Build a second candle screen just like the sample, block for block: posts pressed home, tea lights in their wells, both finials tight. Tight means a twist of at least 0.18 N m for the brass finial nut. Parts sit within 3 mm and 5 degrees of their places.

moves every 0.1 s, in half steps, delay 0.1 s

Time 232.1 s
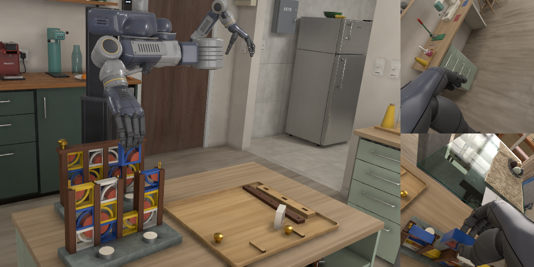C517 R460584490499600503562503421015t515534625i523564624m504564623r488578622l474586609e506531545 L550542732500600500400500509096t515512623i521394624m504394625r487393622l472396602e488552766

hold
R498500502
hold
hold
hold
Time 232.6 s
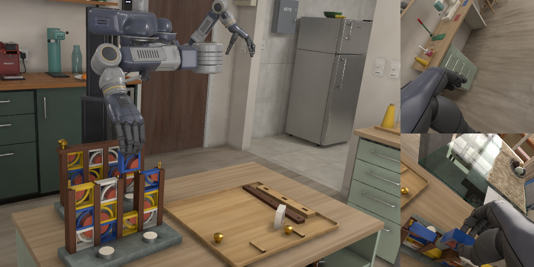C517 R460587490499600503562503422015t515534625i523564624m504564623r488578622l474586609e506531545 L550542733500600500400500509096t515512623i521394624m504394625r487393622l472396602e488552766

R498498502
hold
hold
hold
R498502502
R498506502502502502500
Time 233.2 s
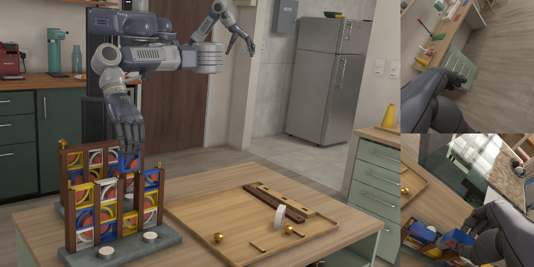C517 R460587491499600503562503421015t515534625i523564624m504564623r488578622l474586609e506531545 L550542733500600500400500509096t515512623i521394624m504394625r487393622l472396602e488552766

R500508502505504503500
R500508502
R498510502
R498510502
R498508500
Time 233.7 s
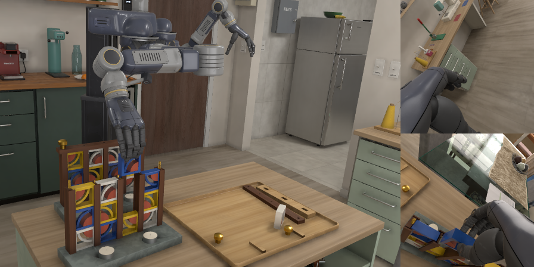C517 R460590491497600505560506420015t515534625i523564624m504564623r488578622l474586609e507533545 L550542733500600500400500509096t515512623i521394624m504394625r487393622l472396602e488552766

R498508500
R498510500
R498510500e500500500
R498508500e502498502
R498504500
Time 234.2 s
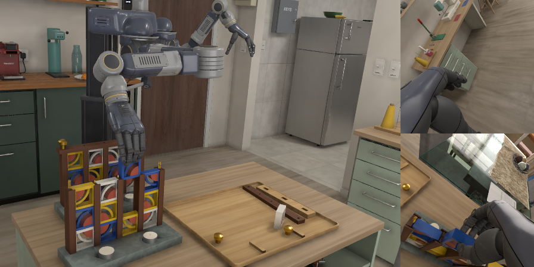C517 R460592491497600505560506420015t515534625i523564624m504564623r488578622l474586609e507534545 L550542733500600500400500509096t515512623i521394624m504394625r487393622l472396602e487551766

hold
hold
R498524500
R498548500
R498562500e497526496
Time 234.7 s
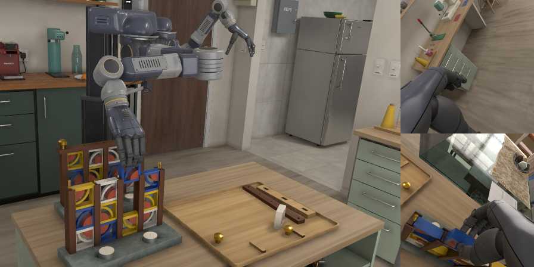C517 R461598491497600505560506421015t515534625i523564624m504564623r488578622l474586609e507538545 L550542733500600500400500509096t515512623i521394624m504394625r487393622l472396602e487551766

R498564500
R498562500
R496562501
R496554501e493526497
R498540500
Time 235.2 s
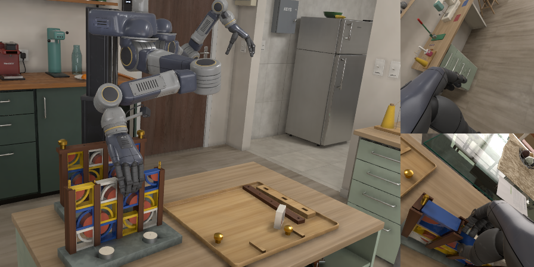C517 R460615491497600505560506421015t515534625i523564624m504564623r488578622l474586609e505546544 L550542732500600500400500509096t515512623i521394624m504394625r487393622l472396602e488552766

R500522500
hold
hold
hold
Rt500511497i500495498m500495498
Rt500504499i500498499m500498499
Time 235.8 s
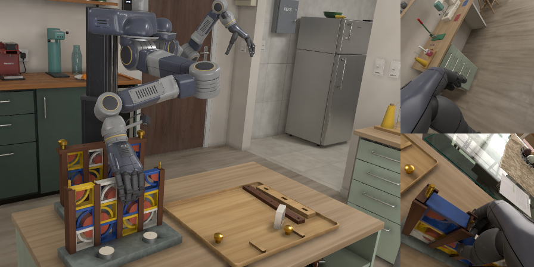C517 R461618491497600505560506420015t515534625i523564624m504564623r488578622l474586609e505547544 L550542733500600500400500509096t515512623i521394624m504394625r487393622l472396602e488552766

Rt500499500i500501500m500501500r500501500l500501500
Rt500498500i500502500m500502500r500503500
Rt500497499i500504500m500503500r500504500l500504500
Rt500496499i500504500m500504500r500505500l501503500
Rt500486499i499512501m500512501r500510500l500508498
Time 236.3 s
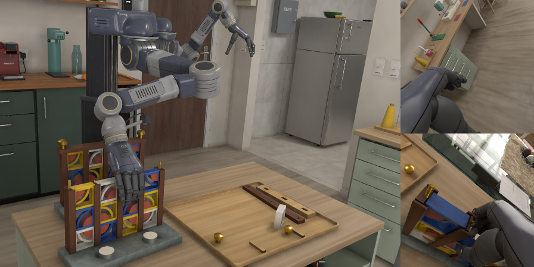C517 R461618491497600505560506420021t515531625i523567624m503567623r488581622l473590609e505547544 L550542733500600500400500509096t515512623i521394624m504394625r487393622l472396602e488552766

Rt500487500i499509501m500509502r500506500l499504499
Ri499506501m500505501r500501500l499501500
Rm501501501r500496500l499496502
Rr500494500l500494502
Ri499500500r500493500l500494501
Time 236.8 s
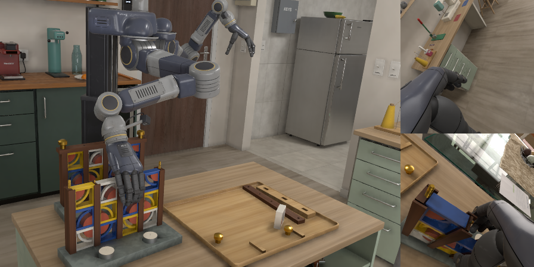C517 R461618491497600505560506420044t515517624i522576625m504576625r488585622l472592608e505547544 L550542733500600500400500509096t515512623i521394624m504394625r487393622l472396602e488552766

R498496500r500493500l500494500
R498474500r500495500l500494500
R498448500r500497500l499496500
R498428500l500495500e507462503
R498418502l500496500e507450503
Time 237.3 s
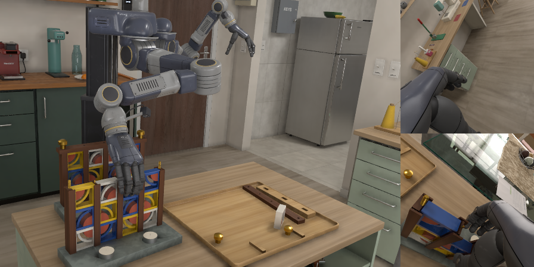C517 R461608491497600505560505420044t515517624i521576625m504577625r488577622l472582609e506542545 L550542732500600500400500509096t515512623i521394624m504394625r487393622l472396602e488552766

R507418505500498500500e510454510 Le502502500
R522426508500496500500e516462521
R555452514500492500500e530474543
R584480524500488498500e544488565
R598496527500486498500e546496577
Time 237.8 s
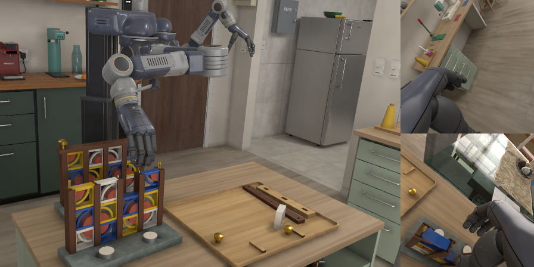C517 R469593494497600504564505423044t515517624i521576625m504577625r488577622l472579609e511534550 L550542733500600500400500509096t515512623i521394624m504394625r487393622l472396602e488552766

R601500529500488498500e544498584
R599502531500488500500e536500585
R597504531498486500500e530500586
R597508529498486498500e522506579
R597514529500486498500e517508574
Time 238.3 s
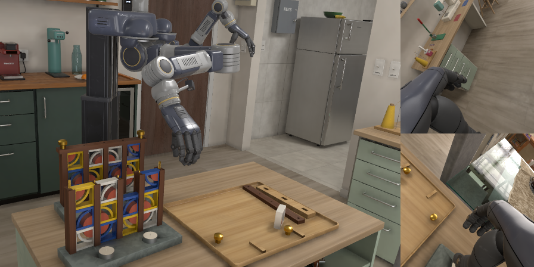C517 R498593502497600503573504432044t515517624i521576625m504577625r488577622l472579609e521533573 L550542733500600500400500509096t515512623i521394624m504394625r487393622l472396602e488552766

R594522528500486498500e512510567
R594526526498488498500e507512564
R592532526498488498500e504516556
R590536526500488498500e503520548
R590542524500488498500e499522541
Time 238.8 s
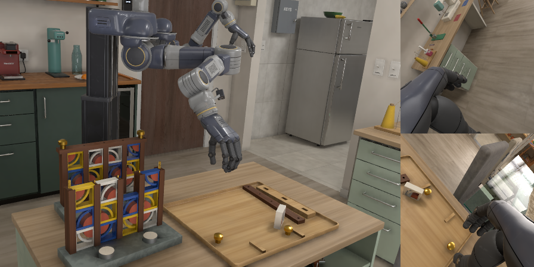C517 R524601510498600502581503442044t515517624i521576625m504577625r488577622l472579609e524536592 L550542733500600500400500509096t515512623i521394624m504394625r487393622l472396602e488552766

R587548523498488498500e498528535
R585552523500488498500e498528525
R582554524500488498500e497528519
R582554524498488498500e497532515
R582554524497488496500e496530511
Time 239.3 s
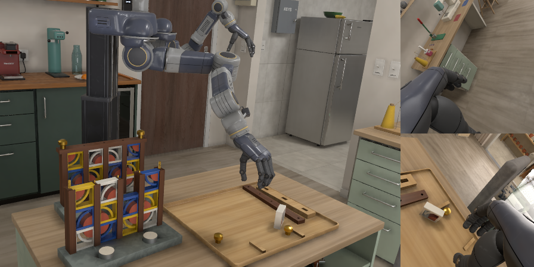C517 R551616518498600501588502453044t515517624i521576625m504577625r488577622l472579609e524545601 L550542733500600500400500509096t515512623i521394624m504394625r487393622l472396602e488552766

R580556524499490496500e496534501
R575552523500490498500e496530499
R560542516498492498500e497526492
R542528509500494498500e497518492
R521514504e499510492
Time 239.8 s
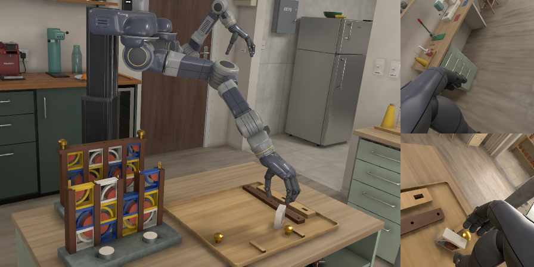C517 R570629524500600500592501460044t515517624i521576625m504577625r488577622l472579609e523552600 L550542733500600500400500509096t515512623i521394624m504394625r487393622l472396602e488552766

hold
hold
hold
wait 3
R497498496
hold
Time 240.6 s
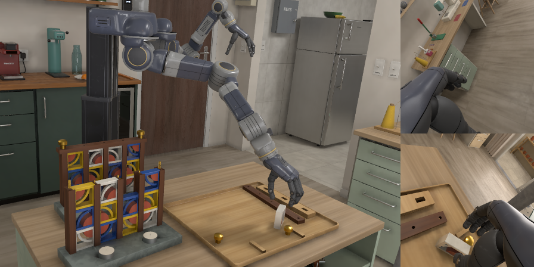C517 R571629524500600500592500461044t515517624i521576625m504577625r488577622l472579609e523552600 L550542733500600500400500509096t515512623i521394624m504394625r487393622l472396602e488552766

hold
hold
R496520501t500501500r500496500l500496500
R496538501t501506499i500497500m500499500
R496540499498500500500t500503500m500497500
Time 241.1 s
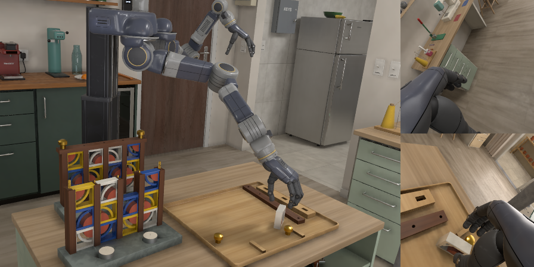C517 R570634524500600500592500461043t515518624i521576625m504576625r488574622l472576609e522555599 L550542733500600500400500509096t515512623i521394624m504394625r487393622l472396602e488552766

R496528499t500504500i500498500m500499500
R496516501t501509499i500495500m500497500
R498504500t500501500i500499500m499500500
Rt500507499i500496500m500497500
Rt499496500i500501500m500499500
